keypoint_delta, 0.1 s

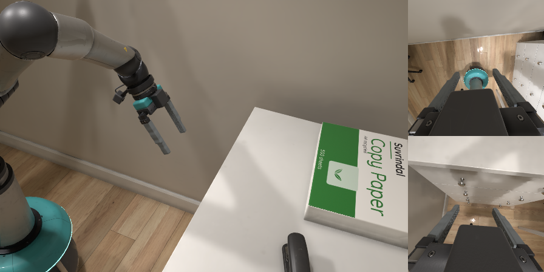R -69 616 701, 46 87 -20, -40 0 -92, 80. L -422 405 1139, 0 100 0, 92 0 -40, 80. Camera 802, 1 65 76, 100 -1 0

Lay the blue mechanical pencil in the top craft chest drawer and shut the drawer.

done
